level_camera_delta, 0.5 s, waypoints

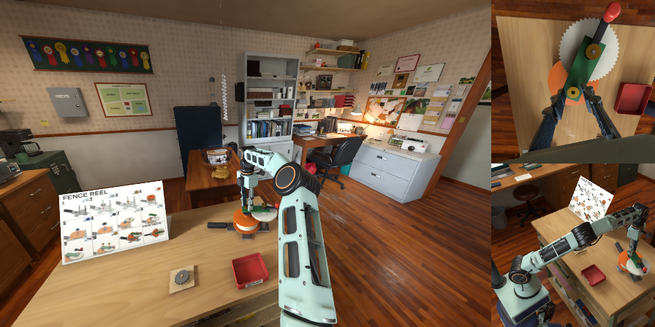R 8 525 699, 0 100 0, 61 0 -79, 38. Camera 682, 0 39 92, 100 0 0

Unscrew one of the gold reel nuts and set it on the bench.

R500499500500617500500
